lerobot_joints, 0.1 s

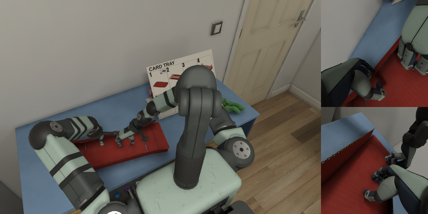R joints 109 14 49 99 15 -1 -69, 481 38 14, 0 1 -100, 39 92 1, 38, tips 13 17 104, 18 66 105, 3 69 105, -10 70 102. L joints 121 20 33 100 28 8 -24, 556 140 25, -9 2 -100, -98 19 9, 19, tips 14 -17 90, 14 -61 91, 5 -37 63, -8 -34 56. Torso joints 744. Base. Camera -152 192 911, 62 -34 -71, -48 -88 0
{"right_j1.pos": 109.4, "right_j2.pos": 13.8, "right_j3.pos": 48.6, "right_j4.pos": 99.0, "right_j5.pos": 15.4, "right_j6.pos": -1.2, "right_j7.pos": -69.5, "right_grip.pos": 47, "right_thumb_x.pos": 13.1, "right_thumb_y.pos": 17.1, "right_thumb_z.pos": 103.9, "right_index_x.pos": 17.6, "right_index_y.pos": 66.0, "right_index_z.pos": 105.4, "right_middle_x.pos": 3.2, "right_middle_y.pos": 68.8, "right_middle_z.pos": 104.8, "right_ring_x.pos": -10.5, "right_ring_y.pos": 70.3, "right_ring_z.pos": 102.3, "left_j1.pos": 120.6, "left_j2.pos": 19.7, "left_j3.pos": 33.5, "left_j4.pos": 100.1, "left_j5.pos": 27.9, "left_j6.pos": 7.8, "left_j7.pos": -24.4, "left_grip.pos": 24, "left_thumb_x.pos": 13.7, "left_thumb_y.pos": -16.8, "left_thumb_z.pos": 90.4, "left_index_x.pos": 13.8, "left_index_y.pos": -60.8, "left_index_z.pos": 91.0, "left_middle_x.pos": 5.2, "left_middle_y.pos": -36.8, "left_middle_z.pos": 62.7, "left_ring_x.pos": -8.4, "left_ring_y.pos": -33.8, "left_ring_z.pos": 55.8, "t1.pos": 743.8, "forward.pos": 0.0, "left.pos": 0.0, "turn_left.pos": 0.0}

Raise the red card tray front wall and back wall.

{"right_j1.pos": 108.7, "right_j2.pos": 13.6, "right_j3.pos": 48.1, "right_j4.pos": 98.6, "right_j5.pos": 15.5, "right_j6.pos": -1.2, "right_j7.pos": -69.9, "right_grip.pos": 58, "right_thumb_x.pos": 12.3, "right_thumb_y.pos": 10.3, "right_thumb_z.pos": 104.6, "right_index_x.pos": 17.7, "right_index_y.pos": 69.0, "right_index_z.pos": 105.9, "right_middle_x.pos": 3.2, "right_middle_y.pos": 68.8, "right_middle_z.pos": 105.2, "right_ring_x.pos": -10.5, "right_ring_y.pos": 70.5, "right_ring_z.pos": 102.4, "left_j1.pos": 120.5, "left_j2.pos": 19.6, "left_j3.pos": 33.3, "left_j4.pos": 99.6, "left_j5.pos": 28.1, "left_j6.pos": 6.8, "left_j7.pos": -24.6, "left_grip.pos": 23, "left_thumb_x.pos": 13.7, "left_thumb_y.pos": -16.7, "left_thumb_z.pos": 90.4, "left_index_x.pos": 12.9, "left_index_y.pos": -59.6, "left_index_z.pos": 92.6, "left_middle_x.pos": 5.2, "left_middle_y.pos": -36.8, "left_middle_z.pos": 62.8, "left_ring_x.pos": -8.4, "left_ring_y.pos": -34.3, "left_ring_z.pos": 55.5, "t1.pos": 743.1, "forward.pos": 0.0, "left.pos": 0.0, "turn_left.pos": 0.0}
